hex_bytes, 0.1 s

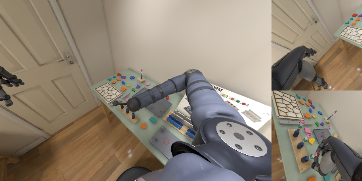R -15 548 379, 0 100 0, 8 0 100, 5, tips 17 32 106, 18 60 108, 6 45 65, -10 42 57, -22 41 52. L -441 229 235, 0 100 0, 51 0 -86, 96, tips 15 12 123, 21 -106 124, 4 -106 125, -13 -107 122, -28 -104 102. Base. Head -31 44. Camera 668, 0 69 73, 100 0 0

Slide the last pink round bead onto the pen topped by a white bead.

801800805800800800FA28007EC8087F682380E800800800800800800800800800800800800800800800000800800800800800800800800800800800800800800800800800800800800
